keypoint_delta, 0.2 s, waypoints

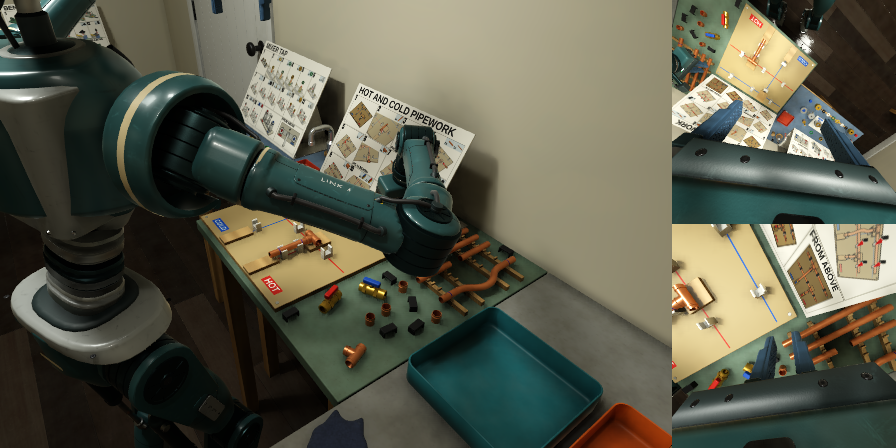R 141 565 821, -4 97 22, 95 -4 32, 23. L -183 172 957, 0 100 0, -85 0 53, 110. Base. Camera 683, 0 58 82, 100 -1 0

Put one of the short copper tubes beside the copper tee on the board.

R511506493509499516513497503 L500500500
